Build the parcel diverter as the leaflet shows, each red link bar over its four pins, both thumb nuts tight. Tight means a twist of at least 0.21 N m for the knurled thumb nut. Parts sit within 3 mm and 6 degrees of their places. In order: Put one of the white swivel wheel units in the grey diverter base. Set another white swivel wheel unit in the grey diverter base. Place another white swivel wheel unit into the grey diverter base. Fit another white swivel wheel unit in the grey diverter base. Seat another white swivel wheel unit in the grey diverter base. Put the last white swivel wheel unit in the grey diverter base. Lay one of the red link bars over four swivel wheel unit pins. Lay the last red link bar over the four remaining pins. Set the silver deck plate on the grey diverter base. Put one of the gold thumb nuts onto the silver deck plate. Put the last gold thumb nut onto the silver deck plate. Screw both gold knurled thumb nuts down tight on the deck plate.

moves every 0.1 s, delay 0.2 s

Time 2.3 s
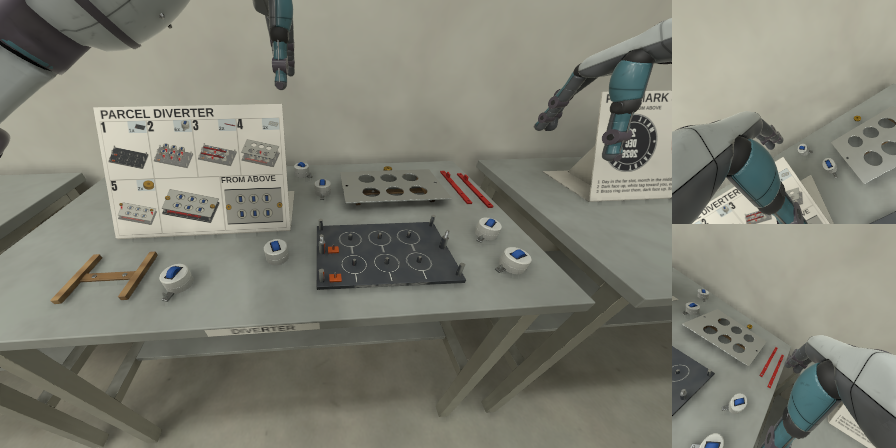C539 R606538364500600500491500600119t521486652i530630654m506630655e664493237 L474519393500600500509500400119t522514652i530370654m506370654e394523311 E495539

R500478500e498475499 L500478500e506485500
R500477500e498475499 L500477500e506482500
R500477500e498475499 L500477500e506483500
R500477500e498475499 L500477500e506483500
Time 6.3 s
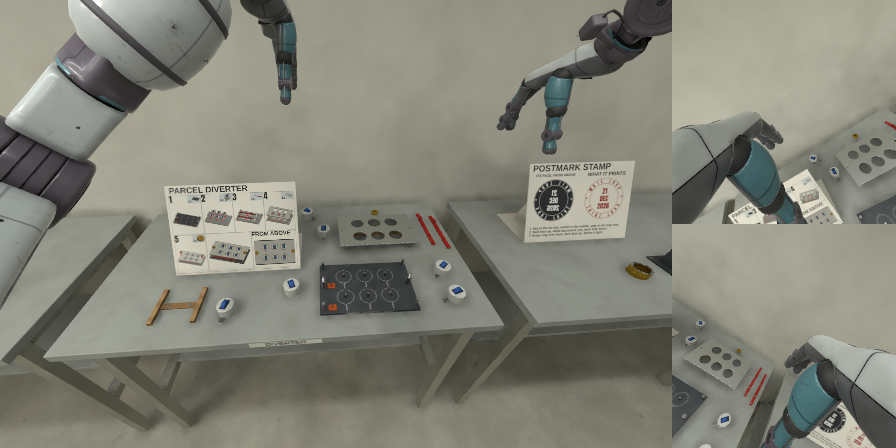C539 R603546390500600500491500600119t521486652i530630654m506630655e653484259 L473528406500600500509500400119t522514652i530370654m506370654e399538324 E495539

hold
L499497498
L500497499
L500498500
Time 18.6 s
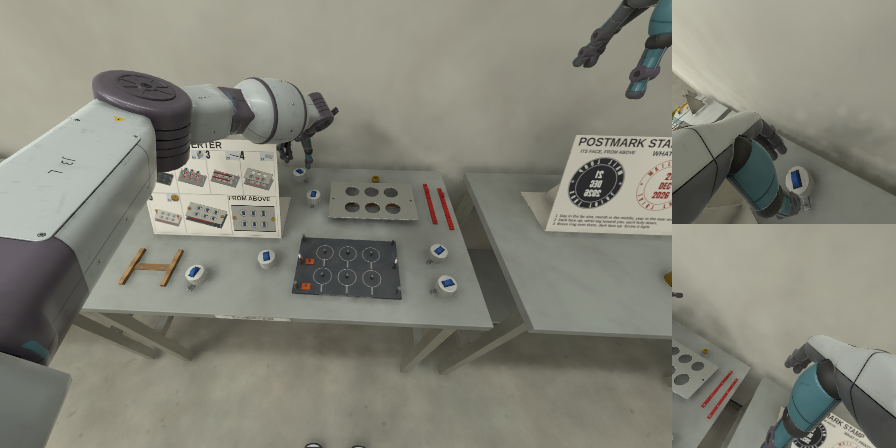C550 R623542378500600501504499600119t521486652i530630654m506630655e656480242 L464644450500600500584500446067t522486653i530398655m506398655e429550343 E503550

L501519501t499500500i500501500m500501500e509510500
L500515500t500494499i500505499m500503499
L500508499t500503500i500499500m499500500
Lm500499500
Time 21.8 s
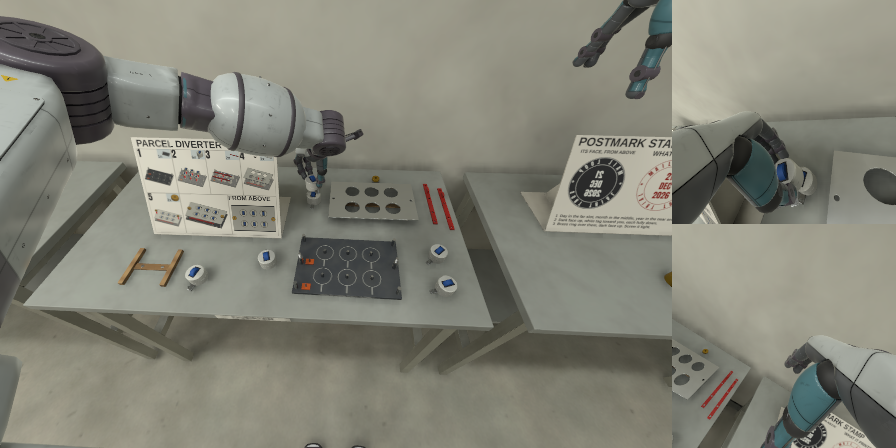C550 R623542378499600500504500600119t521486652i530630654m506630655e656480242 L482635412499600501560501420041t521473653i530411654m506411654e409534338 E503550

L528501440498516499500e495495498
L528502440498516500500e499496500
L528502439498516500500e503498501
L529500440499517500500e506498502
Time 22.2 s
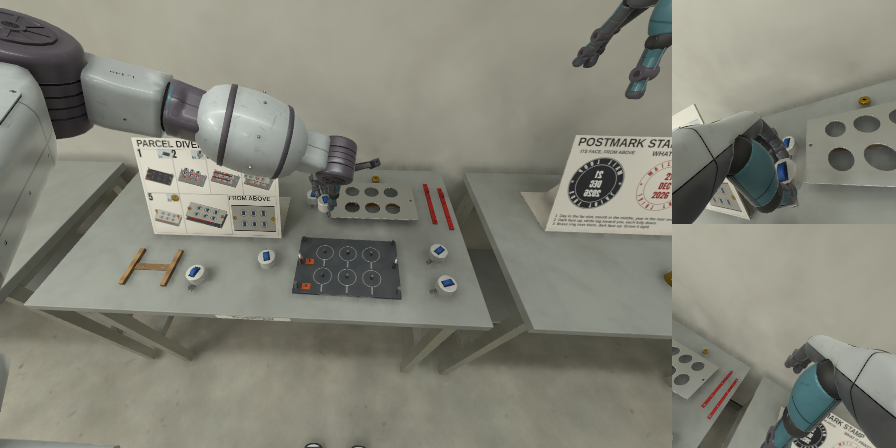C550 R623542378500600500504500600119t521486652i530630654m506630655e656480242 L494635388500600501540501409041t521473653i530411654m506411654e405530336 E503550

L528502442499516500500t503476494i500517496m500508497e509500503
L522515452499513500500e512509505
L516525467499509500500e512516505
L508530483e510520504
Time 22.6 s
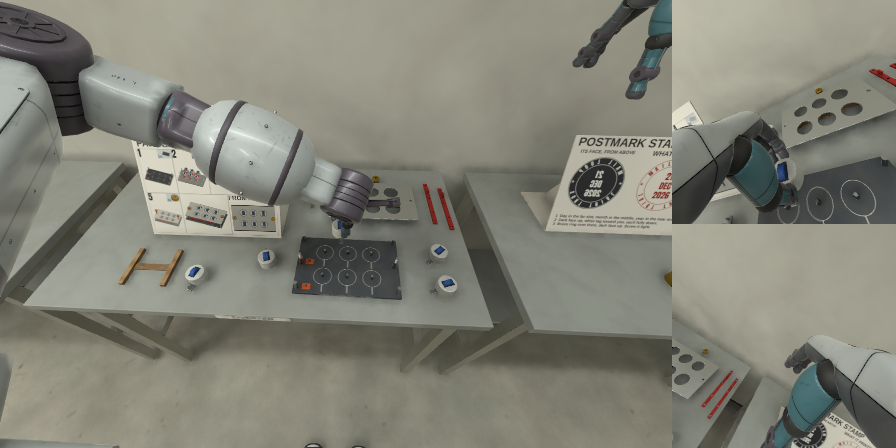C550 R623542378500600500504500600119t521486652i530630654m506630655e656480242 L506636363500600501519501402041t522473653i530411654m506412654e407530337 E503550

L503524495e505516503
L500513500e501509501
Le500504500
L500499500
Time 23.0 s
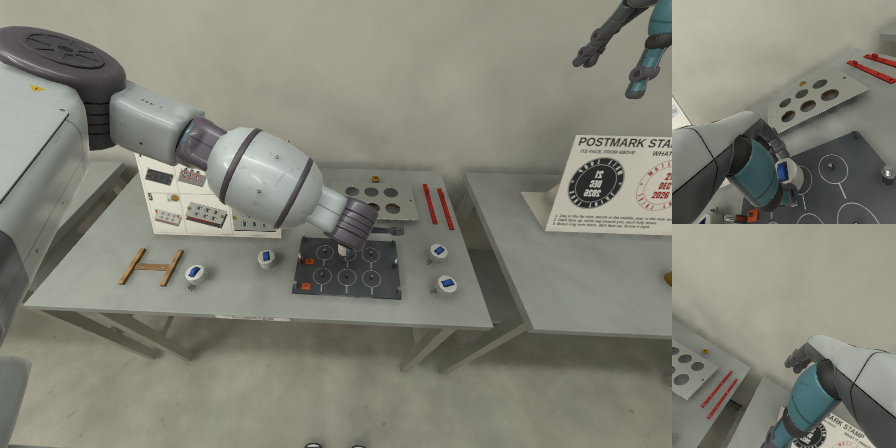C550 R623542378500600500504500600119t521486652i530630654m506630655e656480242 L509647357499600500513500401040t522473653i530411655m505412654e412536339 E503550

hold
hold
hold
L500499501
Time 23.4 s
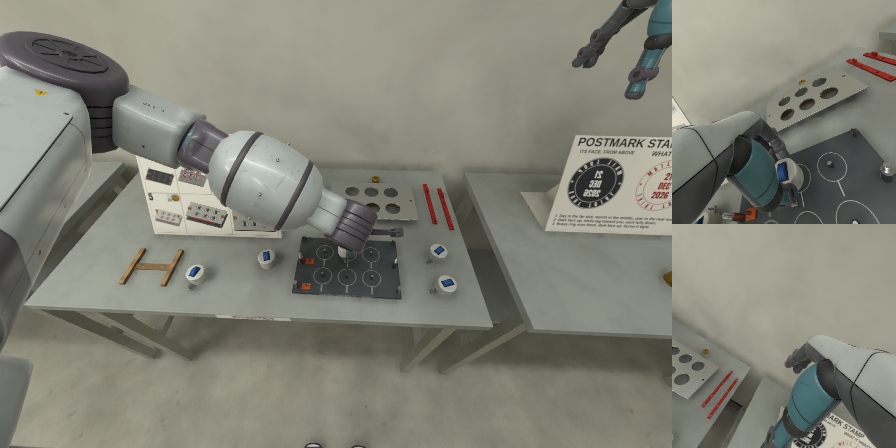C550 R623543378500600500504500600119t521486652i530630654m506630655e656480242 L509647357500600500513500401040t522473653i530411655m505412654e412538339 E503550

L500499501
hold
hold
hold
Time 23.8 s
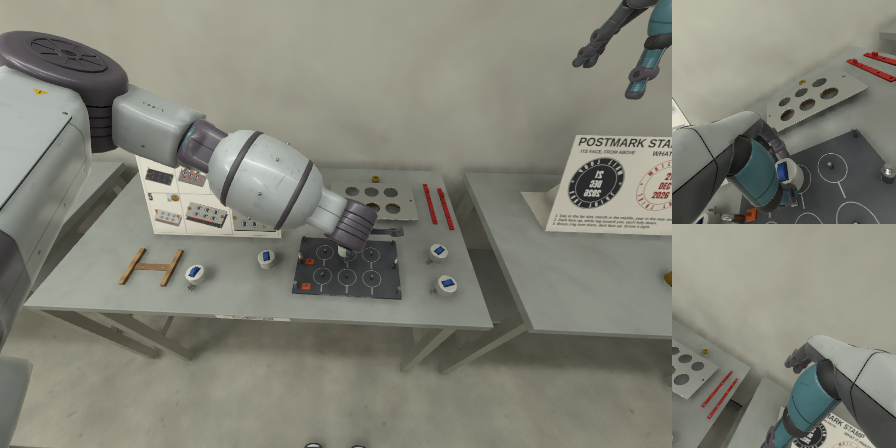C550 R623543378500600500504500600119t521486652i530630654m506630655e656480242 L509647357500600500513500401040t522473653i530411655m505412654e412538339 E503550

hold
L503501502500501500500
L505502503500502500500
L504501503
Lt501475494i499517496m501508498
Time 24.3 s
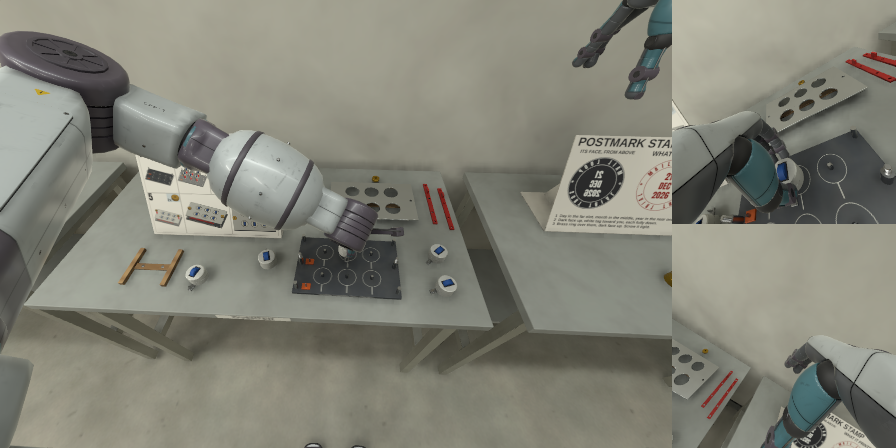C550 R623543378500600500504500600119t521486652i530630654m506630655e656480242 L510648358500600500512500401040t522473653i530411655m505412654e412538339 E503550

hold
hold
hold
hold
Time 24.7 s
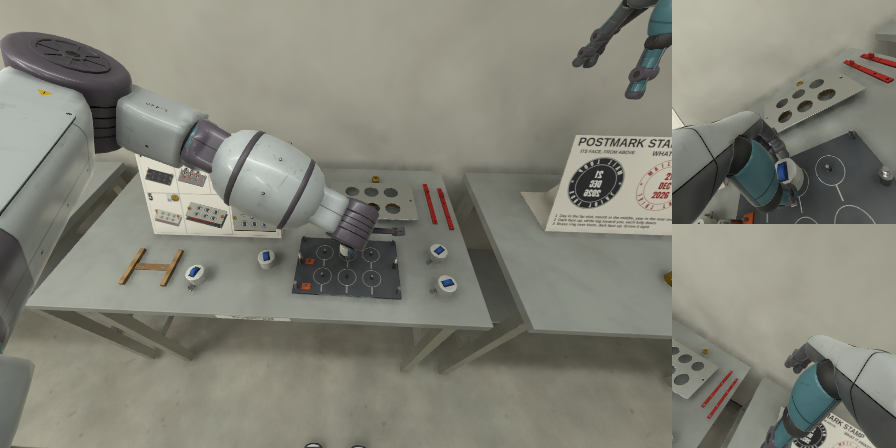C550 R623543378500600500504500600119t521486652i530630654m506630655e656480242 L510648359500600500512500401041t521473653i530411655m506412654e412538339 E503550

L500500499
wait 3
L499501500
L499503500
L500505500t502476494
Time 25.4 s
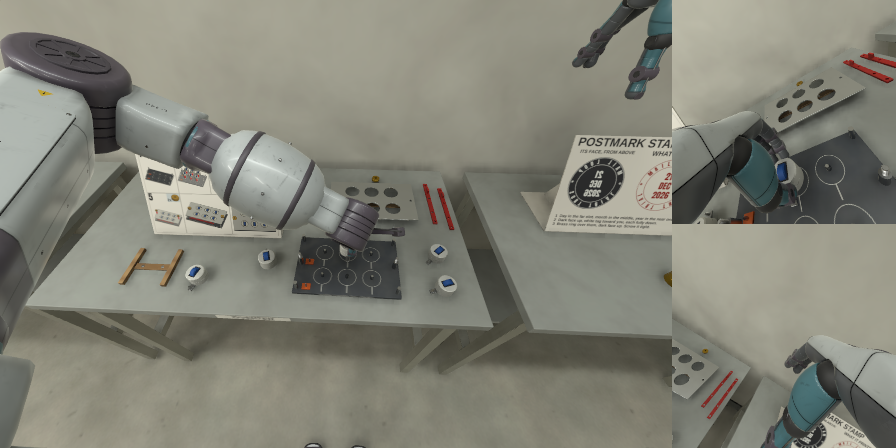C550 R623543378500600500504500600119t521486652i530630654m506630655e656480242 L510648358500600500512500401041t521473653i530411655m506412654e412538339 E503550

L500506500
L500506500e502502501
L500505500e502501501
L500506499e502502501
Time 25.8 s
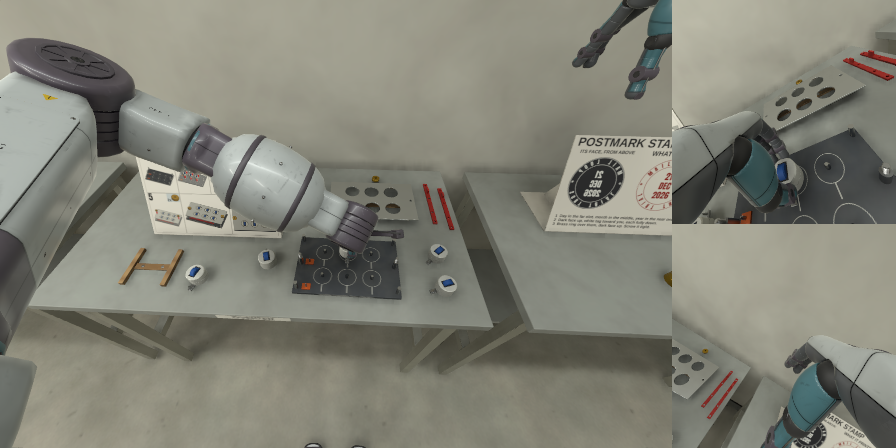C550 R623543378500600500504500600119t521486652i530630654m506630655e656480242 L510650358500600500512500401041t521473653i530411654m506412654e412540339 E503550

L500506499
L500506499
L500505499
L500504499
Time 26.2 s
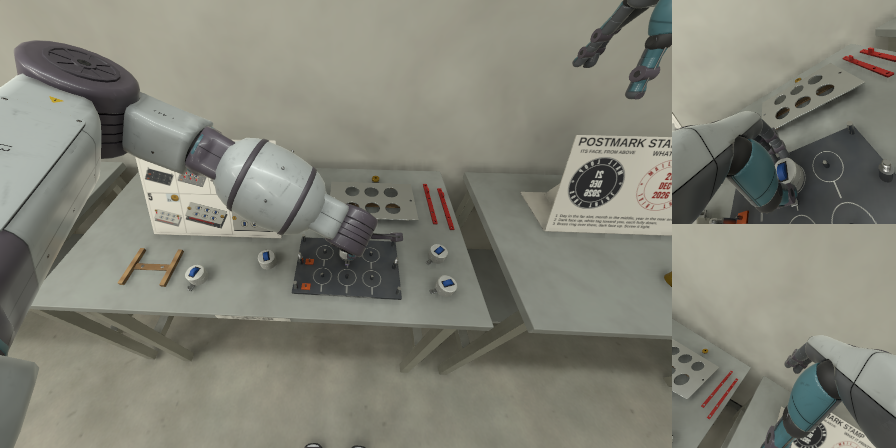C550 R623542378500600500504500600119t521486652i530630654m506630655e656480242 L510652358500600500512500401041t521473653i530411655m506411654e413540340 E503550

L500500500
hold
L500500500
hold
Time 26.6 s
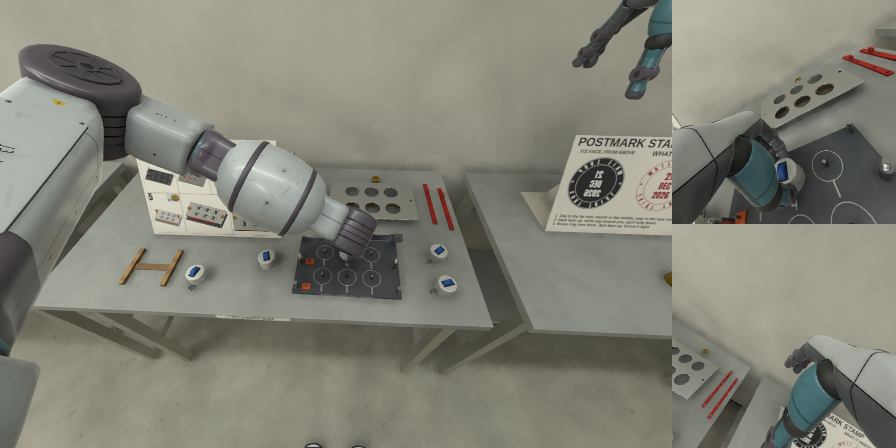C550 R623543378500600500504500600119t521486652i530630654m506630655e656480242 L510653358500600500512500401041t521473653i530411654m506411654e414541340 E503550

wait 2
Lt502483496i499512497m500506498
L500500499t500495499i500504499m500502499
Lt500501500i500499500m500499500
hold
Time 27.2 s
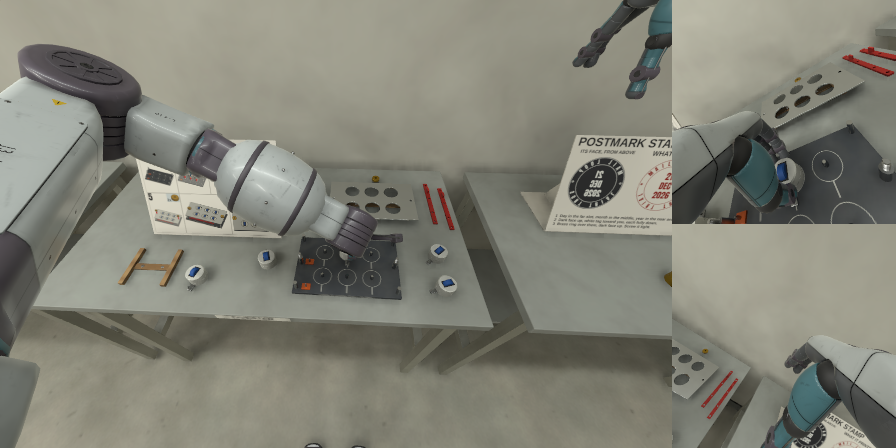C550 R623542378500600500504500600119t521486652i530630654m506630655e656480242 L510653358500600500512500401041t522473653i530411654m506411654e413541340 E503550

Lt500501500m500499500
Li500499500
Lt500503500i500497500m500497500
Lt500506500i500494500m500493500
hold
Li500498500m500498500
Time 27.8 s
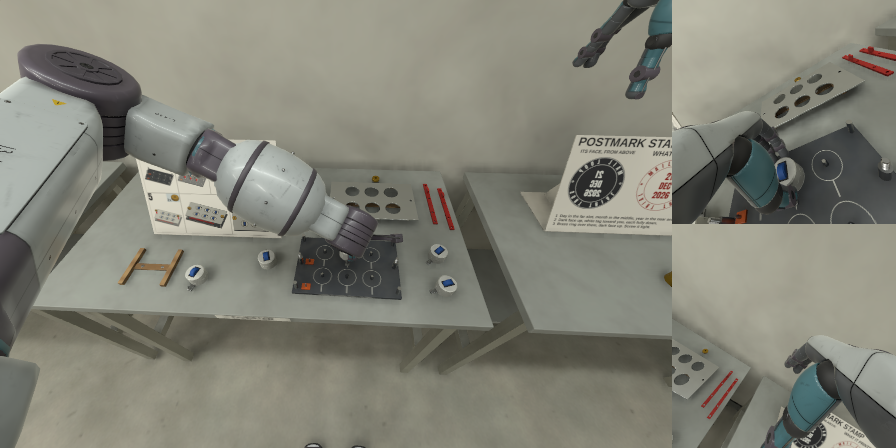C550 R623542378500600500504500600119t521486652i530630654m506630655e656480242 L510653358500600500512500401048t521476653i530407655m505407654e413541340 E503550

L500497500
L500487500
L502474500500501499500t500502500i500499500m500498500e495482498
L509462500500506499500t500505500i500495500m500495500e496472498
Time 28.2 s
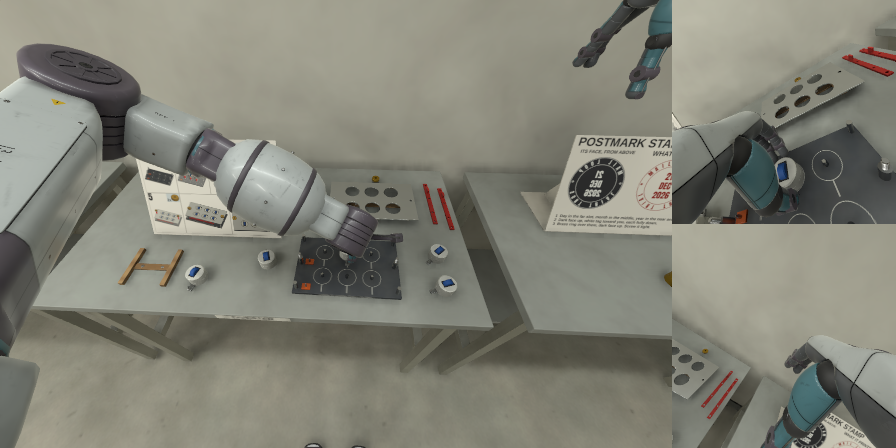C550 R623542378500600500504500600119t521486652i530630654m506630655e656480242 L510652358500600500512500401056t521480653i530403655m505404654e413541340 E503550

L520459499500513500500t500506500m500494500e502469499
L540472498499523501500t500504500i500496500e514477503
L557489498499533500500e526486506
L565500499500537500500e532492507
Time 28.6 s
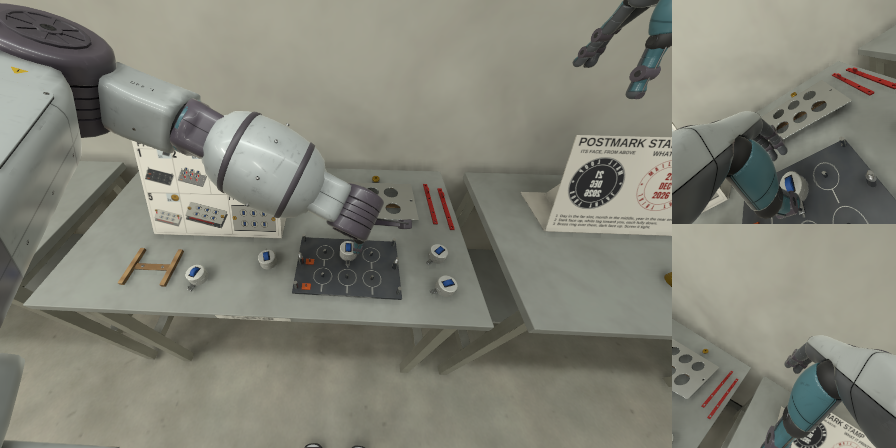C550 R623542378500600500504500600119t521486652i530630654m506630655e656480242 L516637358500600500499500400066t521485653i530399655m505398654e412531339 E503550

L565501499500538499500e533492506
L565499499500539499500e536490505
L564500497500539499500e534502506
L565500497500538498500e537504505
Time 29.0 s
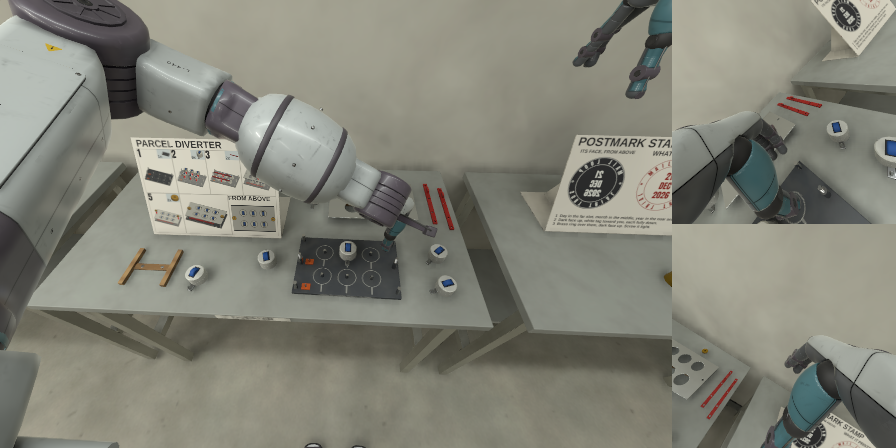C550 R623542378500600500504500600119t521486652i530630654m506630655e655480242 L542636357499600500449499414068t521486653i530398655m505397654e425526342 E503550

L562502498499537498500e545498503
L555505500499532498500e542503502
L545511500499526498500e530522502
L526518499499515498500e510539504
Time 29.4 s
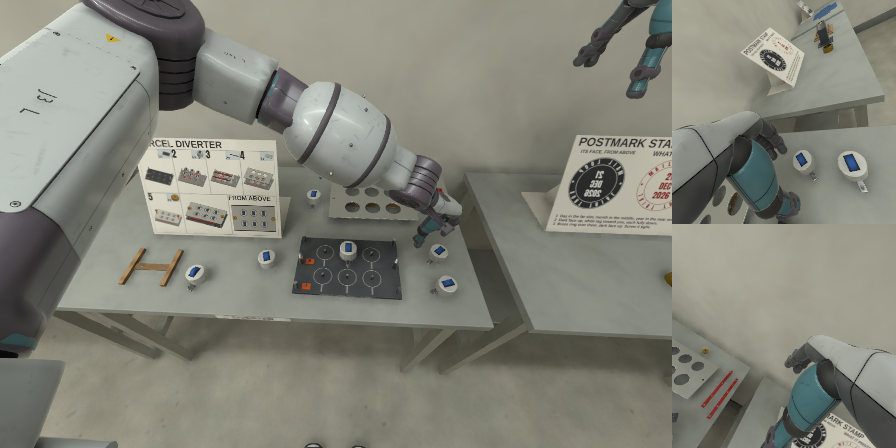C550 R623542378500600501504499600119t521486652i530630654m506630655e656480242 L568636356499600500412499452068t521486653i530398655m505397654e443524344 E503550

L509518502e496539503
L499515500e492529502
hold
hold
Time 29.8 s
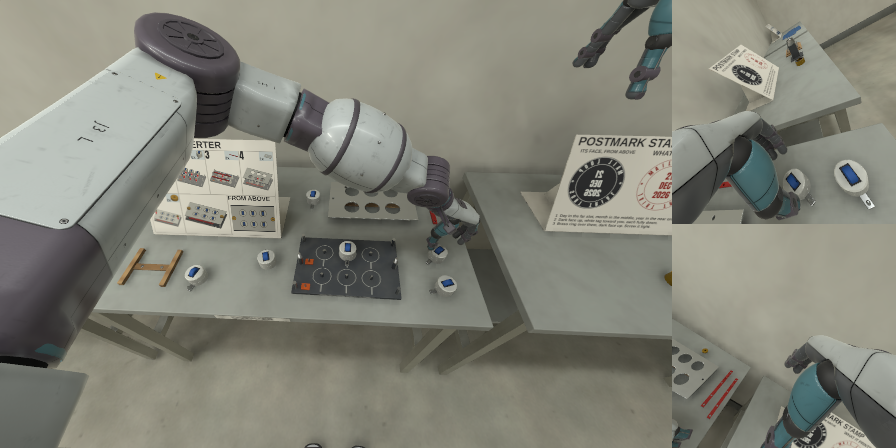C550 R623543377500600500504500600119t521486652i530630654m506630655e655480242 L577643356499600499405499469068t521486653i530398655m505397654e451534344 E503550

hold
hold
hold
L499501501
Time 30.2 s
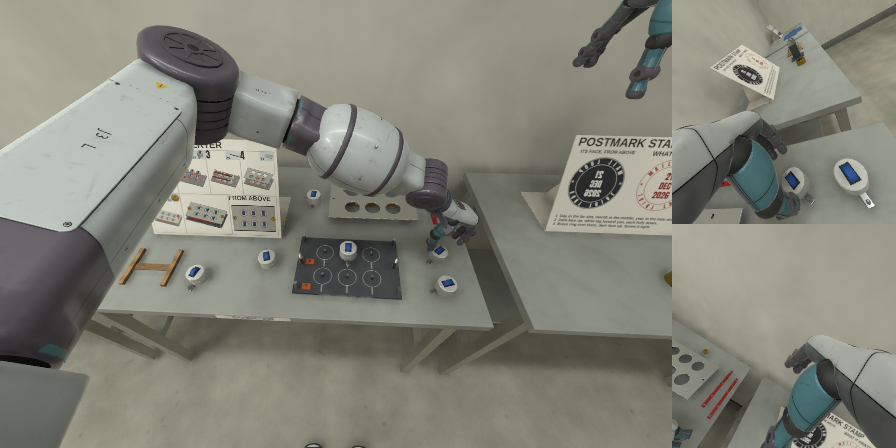C550 R623542378500600501504500600119t521486652i530630654m506630655e656480242 L577643356500600499405500469068t521486653i530398655m505397654e449538345 E503550

L499501501
hold
hold
hold
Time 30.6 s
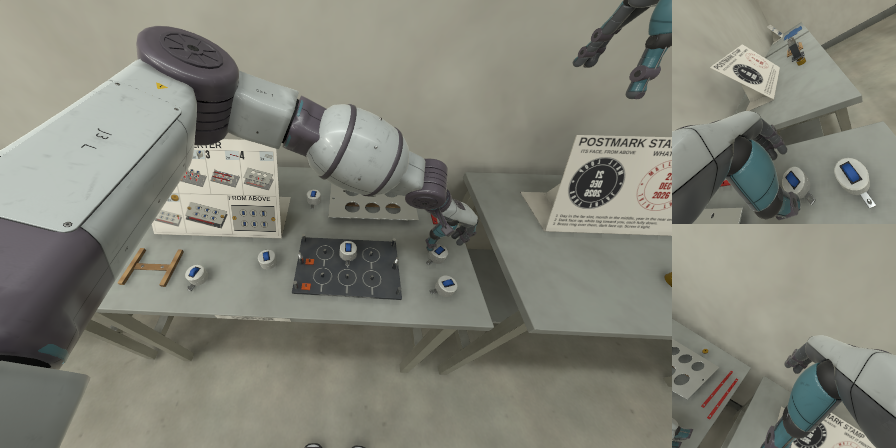C550 R623542378500600500504500600119t521486652i530630654m506630655e656480242 L577643356500600499405500469068t521486653i530398655m505397654e450538345 E503550

L501509502t500499500i500501500m500501500
L502517504t500497500i500502500m500502500
L502523503i500501500m500501500
L501522503t500492500i499504500m500502500e500525499
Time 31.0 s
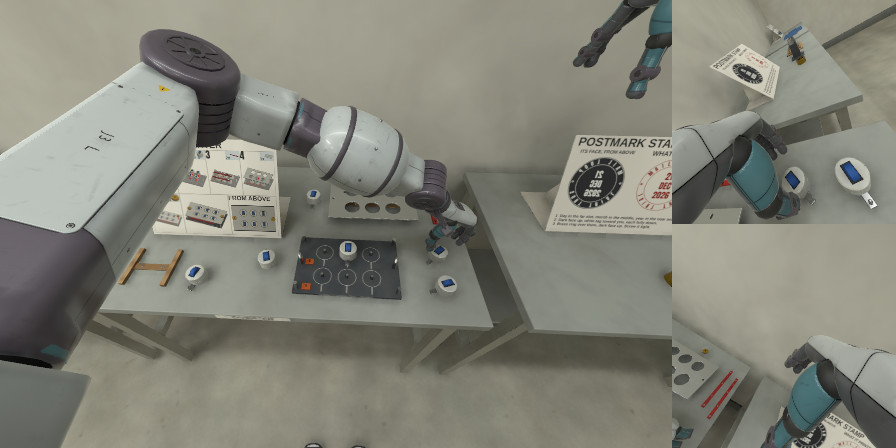C550 R623542378500600501504499600119t521486652i530630654m506630655e656480242 L577646357500600499405500469067t521486653i530398655m505398654e450539345 E503550

L500520501t500499500i500501500m501500500e495531498
L500516500t500495500i500504500m500503500e495525498
L500509500t500503500i500499500m500501500
L500503500i500499500m500501500
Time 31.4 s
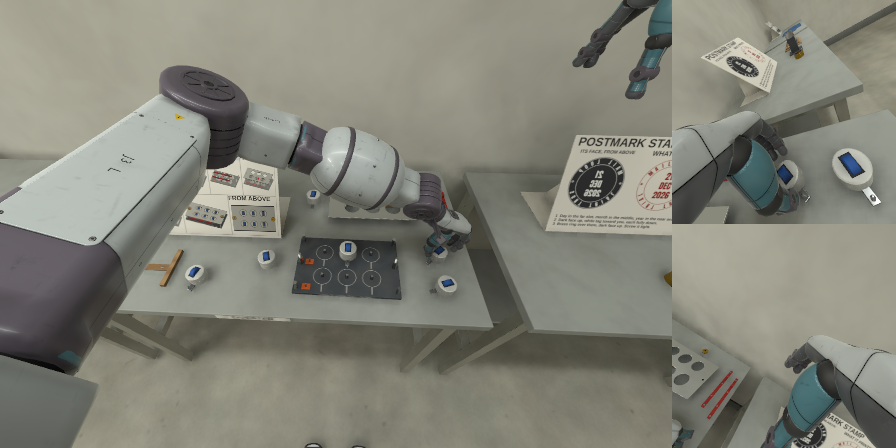C550 R623543378500600500504500600119t521486652i530630654m506630655e656480242 L578655358500600499405500469060t521481653i530401655m506399654e450549344 E503550

hold
Lt500498500i500502500m500502500
Lt500494500i500506500m500505500
Lt500491500i500509500m500508500
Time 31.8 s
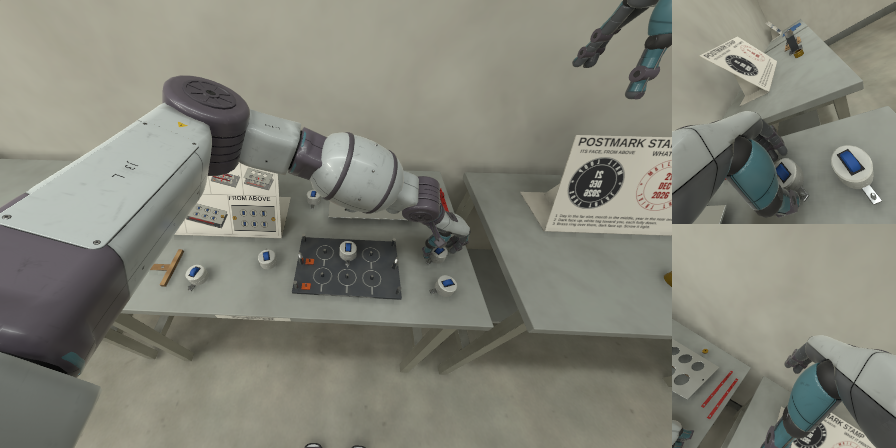C550 R623542378500600500504500600119t521486652i530630654m506630655e656480242 L578656358500600499405500469061t521483653i530401655m506401654e450552344 E503550

Lt500489500i500510500m500510500
Lt500497500i500505500m500505500
Lt500504500i500500499m500501500
Lt501488498i500509498m500504499
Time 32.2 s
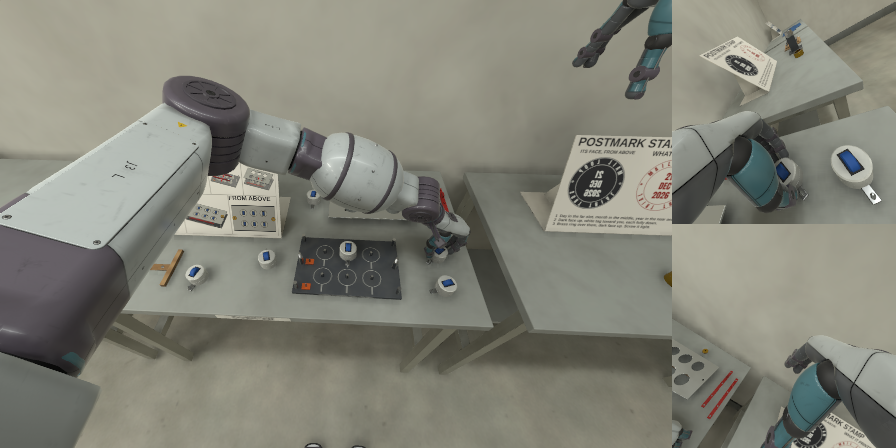C550 R623542378500600500504500600119t521486652i530630654m506630655e656480242 L578656358500600499405500469044t521474653i530410655m506410655e450552344 E503550

Lt502473493i500517496m500508497
Lt503464489i499523494m500512496
Li499523494
Lt504466490i499525493m501513496
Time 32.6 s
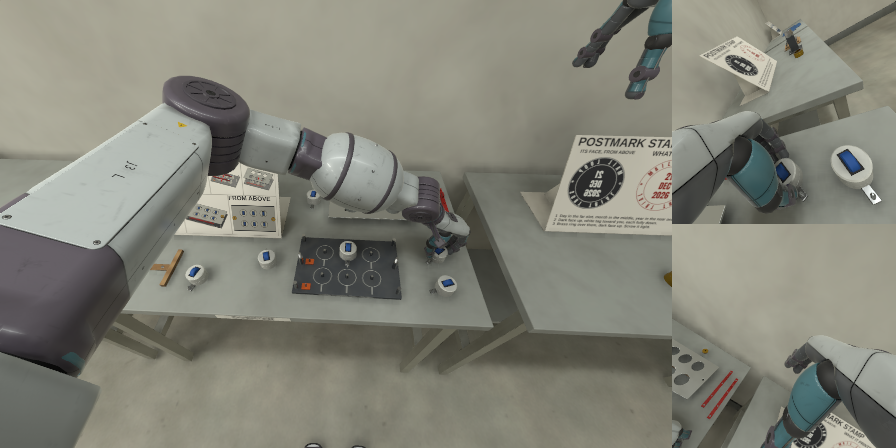C550 R623542378500600500504500600119t521486652i530630654m506630655e656480242 L578656358500600499405500469041t521473653i530412654m506411654e450552344 E503550

Lt504467490
Lt504468491i499523494m501512497
Lt503470492i499520495m500510497
Lt503473493i500519495
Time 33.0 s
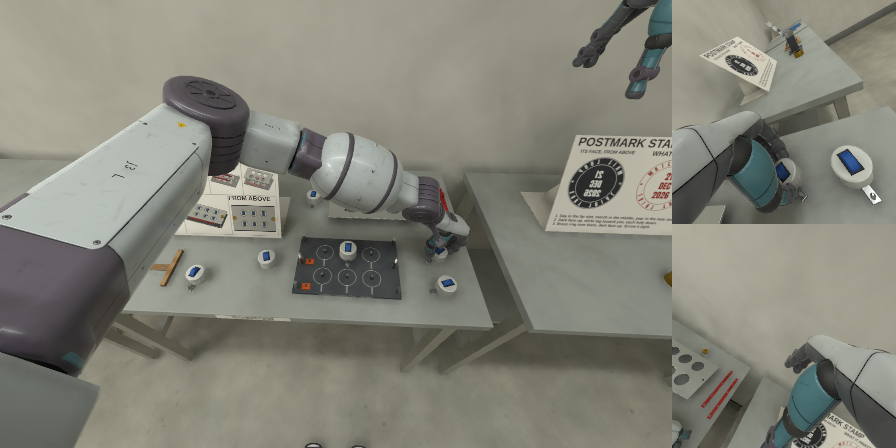C550 R623542378500600500504500600119t521486652i530630654m506630655e656480242 L578656358500600499405500469040t521473653i530412654m506412654e450552344 E503550

Lt503475494i500518496m501509497
Lt503476494i500517496
Lt503477495m501508498
Lt503478495i499516497
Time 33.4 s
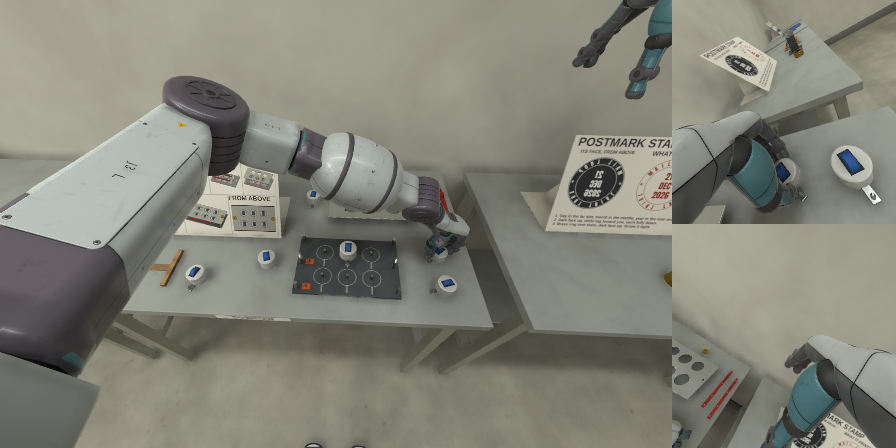C550 R623542378500600500504500600119t521486652i530630654m506630655e656480242 L578656358500600499405500469041t521473653i530412654m506412654e450552344 E503550

Lt503477495
hold
L500494500
L500483500t502478495i499515496m500507498
L498468499501500500500
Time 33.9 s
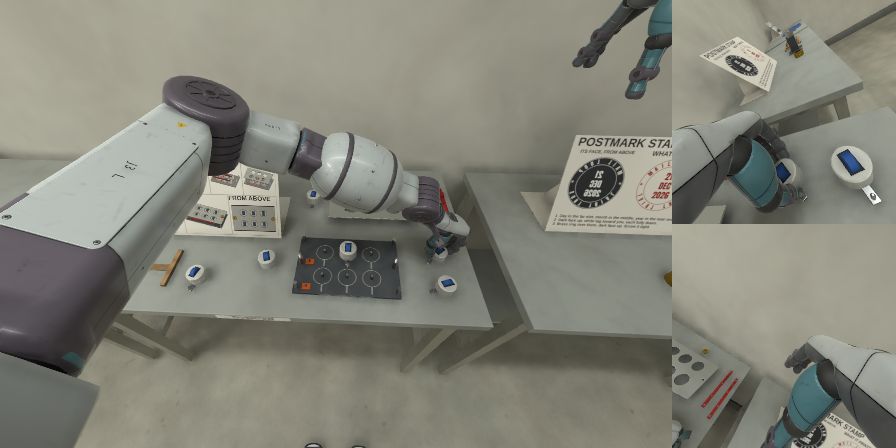C550 R623542378500600500504500600119t521486652i530630654m506630655e656480242 L578656358500600499405500469041t521473653i530412655m506412654e450552344 E503550

L496456498501499500500t503479495i499514496e490469502
L484457493500493500500e479472501
L465469487500484501500
L450485481499478501500t502476494i499516496
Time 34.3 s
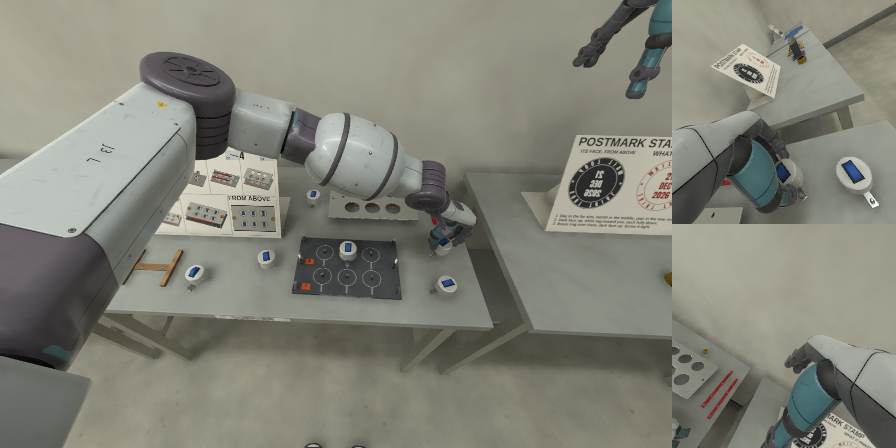C550 R623542378500600500504500600119t521486652i530630654m506630655e656480242 L576642357501600501405501468041t521473653i530412654m506412654e447544345 E503550

L443494479500475500500t502475494i499517496m501508498
L442499478500474500500i499518496e450516491
L442500477500474500500e455514489
L443500477500474501500t503475494e459513488
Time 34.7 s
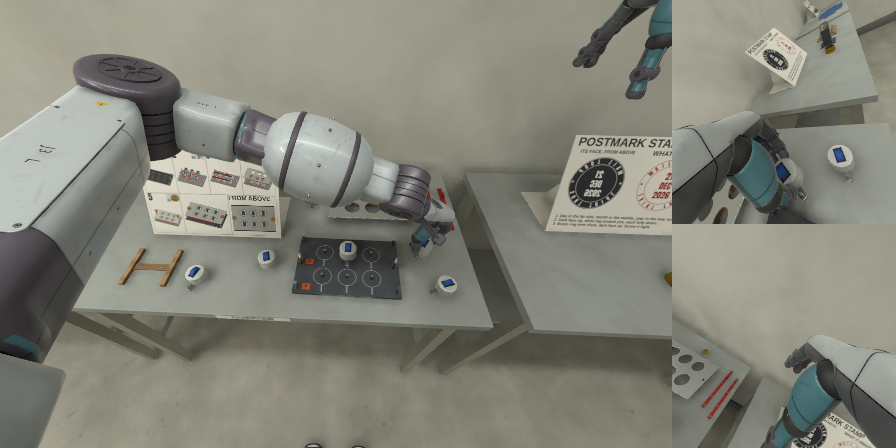C550 R623542378499600501504499600119t521486652i530630654m506630655e656480242 L556636349501600500420501440041t521473653i530412654m506412654e428544343 E503550

L443501477500474501500e463514488
L451509481500477501500e472516489
L464523487499484501500t503476494i500516496e483521491
L480530492499491502500e494522495
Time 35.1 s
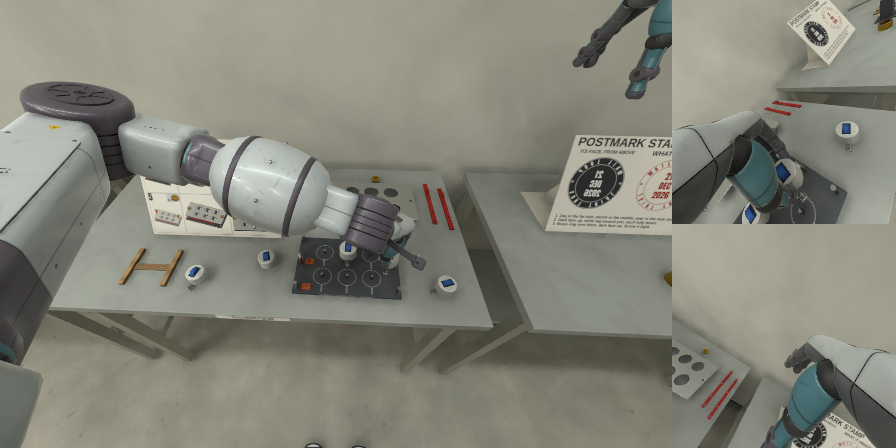C550 R623542378499600501504499600119t521486652i530630654m506630655e656480242 L533636340502600501447502415041t521473653i530412655m506412655e409550338 E503550

L492529496e501519498
L499518500500499501500e503511499
Lt503477495
hold
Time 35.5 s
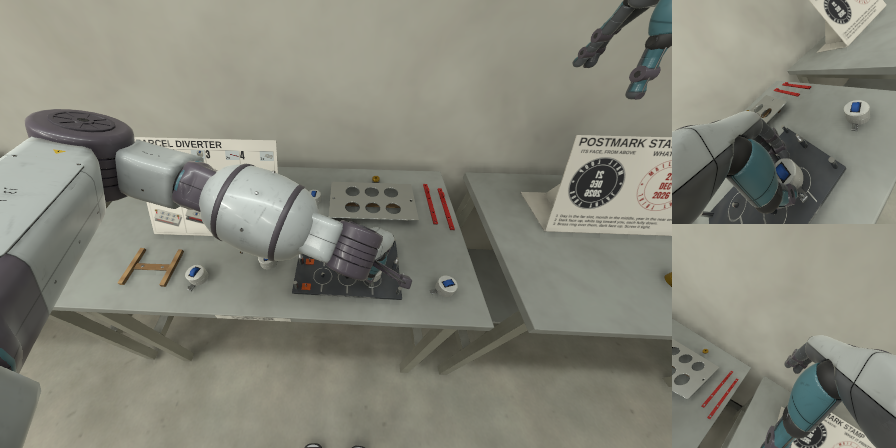C550 R623542378500600500504500600119t521486652i530630654m506630655e656480242 L526646337500600500458500409041t521473653i530412655m506412655e404559335 E503550

hold
hold
L501502500500499500500
L502504500500497500500
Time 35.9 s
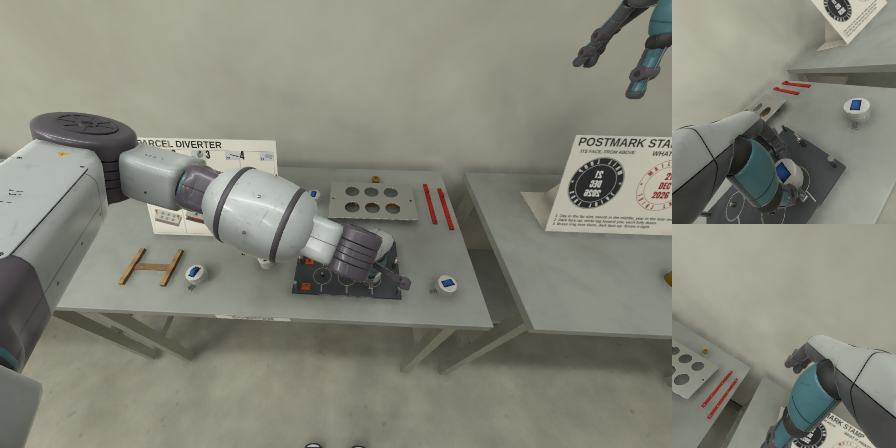C550 R623542378500600501504499600119t521486652i530630654m506630655e656480242 L525647337500600500458500409041t521473653i530412655m506412655e405560335 E503550

L503505500500495500500
L502505500500495500500
L501505499
L500506500
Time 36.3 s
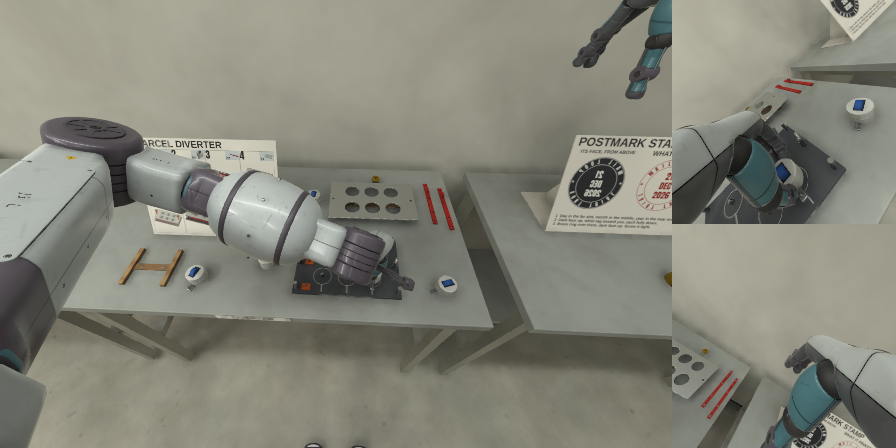C550 R623542378500600500504500600119t521486652i530630654m506630655e656480242 L526649337500600500462500407041t521473653i530412655m506412655e406562335 E503550

L500506500
L499506500
L499506500
L500506499
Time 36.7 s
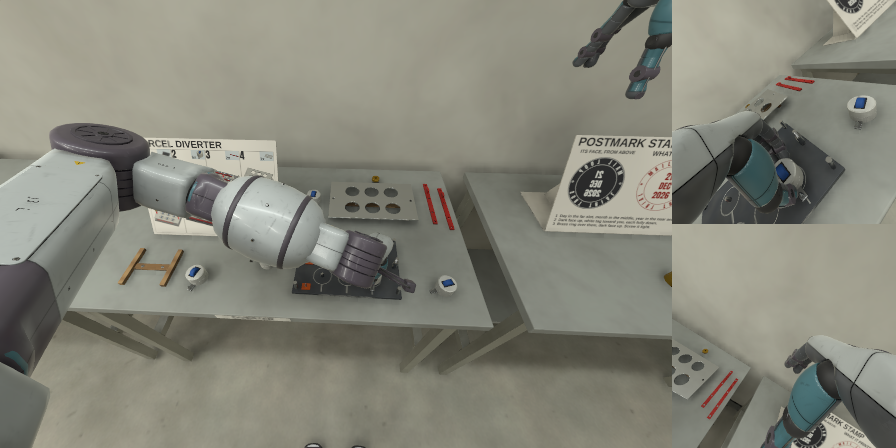C550 R623542378500600500504500600119t521486652i530630654m506630655e656480242 L526651337500600500463500407041t521473653i530412655m506412655e407564335 E503550

L500506499e503501501
hold
L500499500
hold
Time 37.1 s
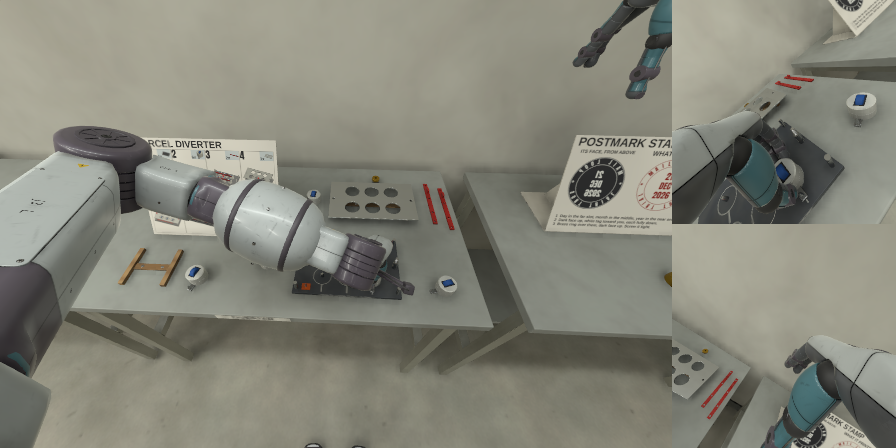C550 R623542378500600500504500600119t521486652i530630654m506630655e656480242 L526653337500600500463501407041t521473653i530412654m506412655e407565335 E503550

hold
hold
hold
hold
Lt502485497i499510498m500505498e499503498
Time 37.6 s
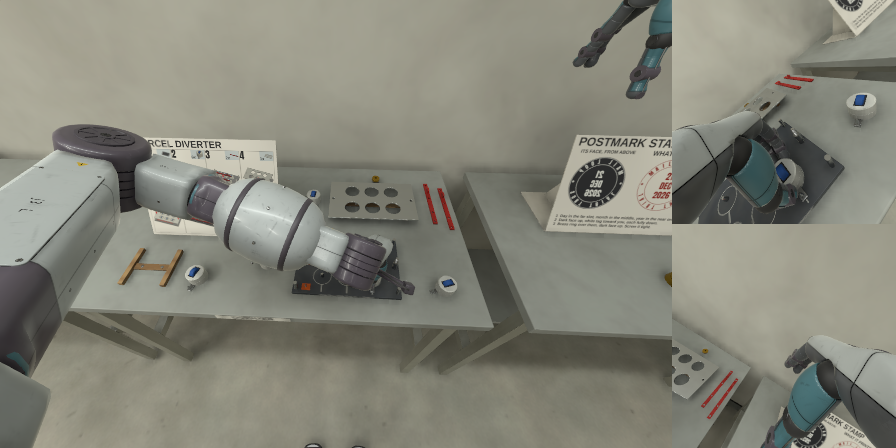C550 R623542378500600500504500600119t521486652i530630654m506630655e656480242 L526653337500600500463500407041t521473653i530412654m506412655e407565335 E503550

Lt500496500i500502500m500501500
Lt500501500i500499500m500499500
hold
Li500499500m500499500
Lt500501500m500499500
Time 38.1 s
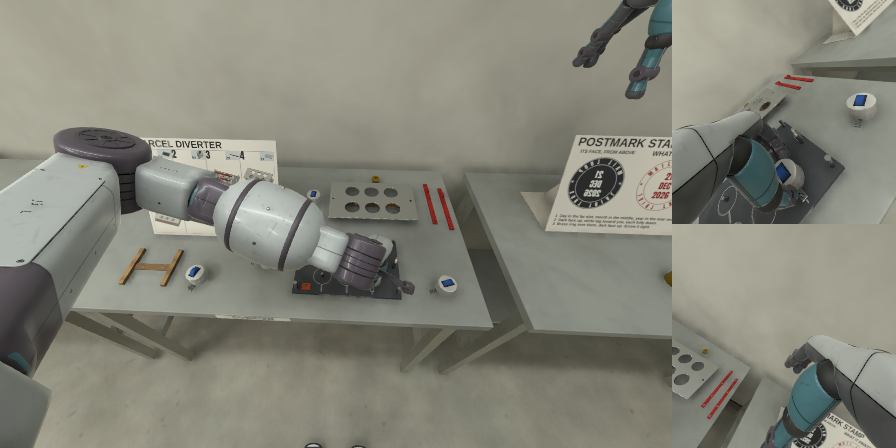C550 R623542378500600500504500600119t521486652i530630654m506630655e656480242 L526653337500600500463500407044t521475653i531411655m506411655e407566335 E503550

Lt500503500i500497500m500496500
Lt500506500i500493500m500492500
Lt500504500m500495500
Li499497500
hold
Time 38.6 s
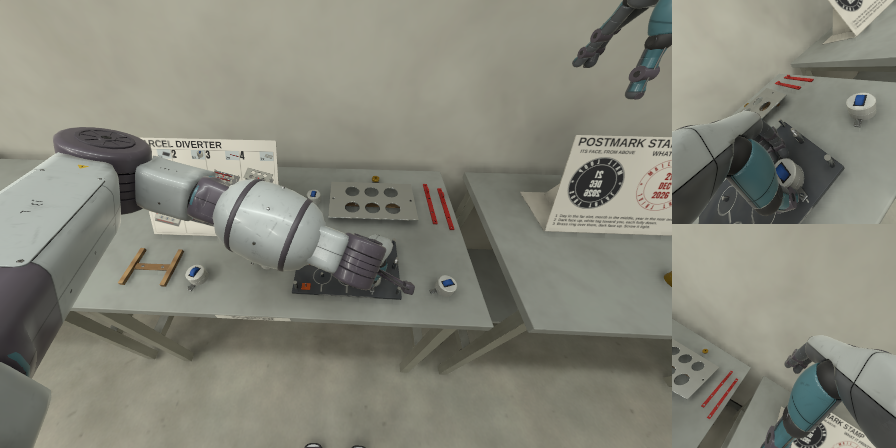C550 R623542378500600500504500600119t521486652i530630654m506630655e656480242 L526653337500600500463500407055t521480653i531405655m506404655e407566335 E503550

hold
L500497500
L500487500
L502475499500501500500t500502500i500498500m500498500
L508462498500503501500t500505500i500495500m500495500e504475507
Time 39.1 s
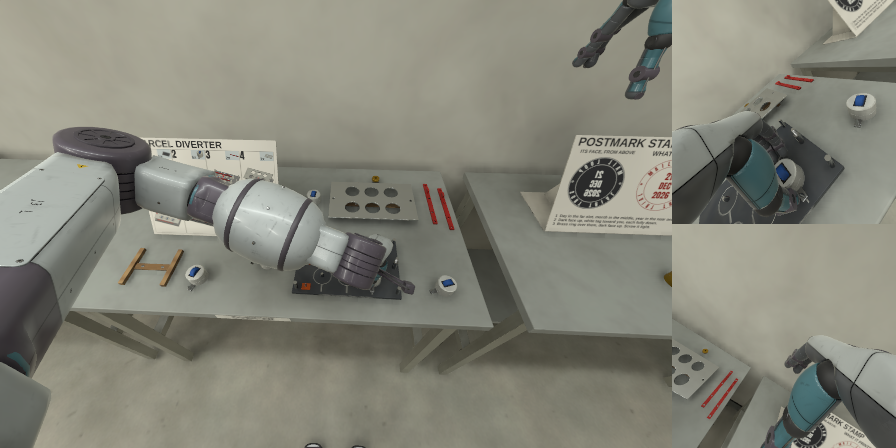C550 R623542378500600500504500600119t521486652i530630654m506630655e656480242 L526652337500600500463500407057t521481653i530404655m506403655e407565335 E503550

L519460496500506501500t500505500i500495500e514471510
L538472495500511501500e530479513
L554489492500516500500e543490514
L561499491499519500500m500499500e549496514
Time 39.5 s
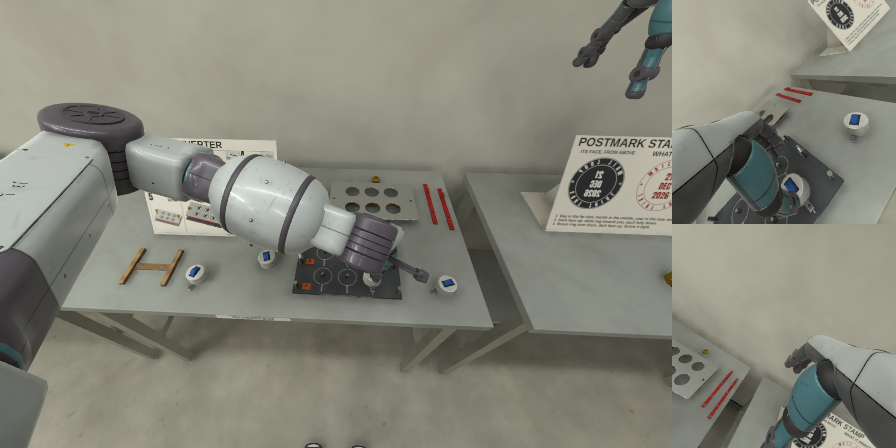C550 R623542378500600500504500600119t521486652i530630654m506630655e656480242 L532638337500600500458500409066t521485653i530399655m506399655e409557337 E503550

L562499491500520500500e549496511
L561499491500519500500e549497508
L558500491500518499500e547498505
L550507492500516499500e540503502
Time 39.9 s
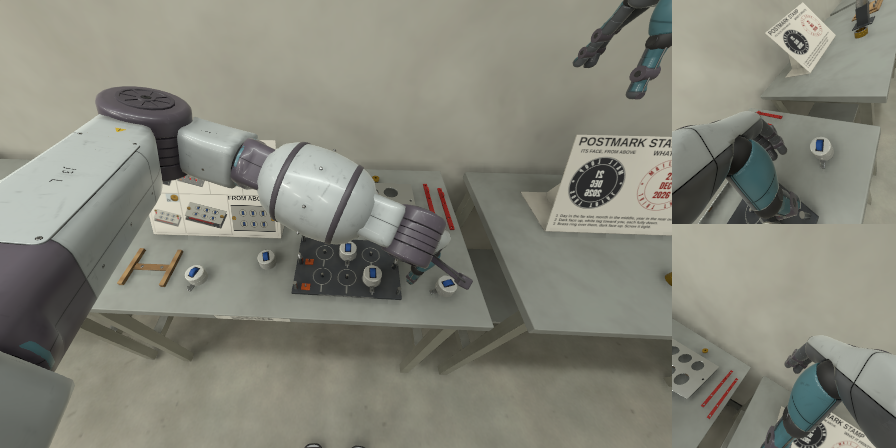C550 R623542377500600500504500600119t521486652i530630654m506630655e655480242 L556636332498600500435499424067t521486653i530398655m506398655e428554342 E503550

L538514494500512498500e530508500
L520518497500506498500
L506518500
L499511500
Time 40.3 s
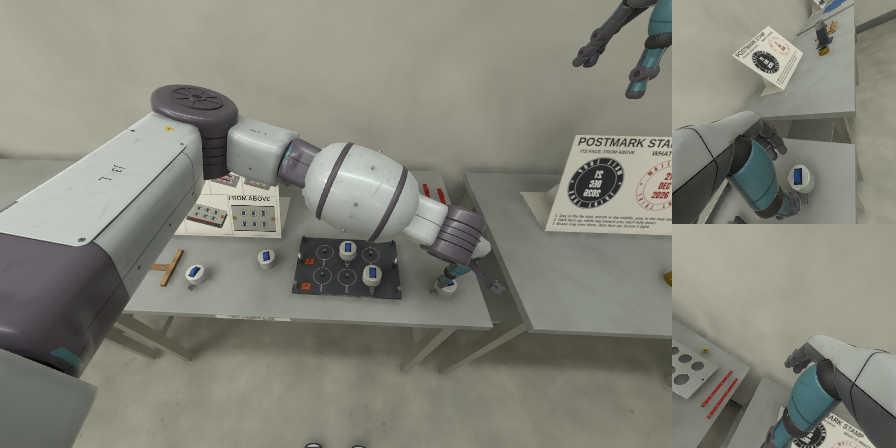C550 R623542378500600500504500600119t521486652i530630654m506630655e655480242 L575640330499600500421499438067t521486653i530398655m506398655e446554344 E503550

hold
L499500500
hold
hold
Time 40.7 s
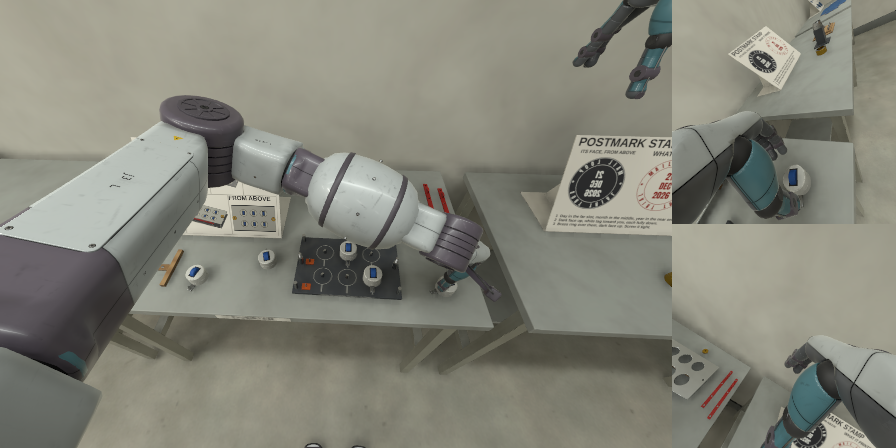C550 R623542378500600501504500600119t521486652i530630654m506630655e656480242 L576644330500600500421500438067t521486653i530398655m506398655e447558343 E503550

L502510502t500499500m500501500
L503518504t500498500i500502500m500502500
L503524503t501497500e505513498
L502522502t501491499i500506499m500503499
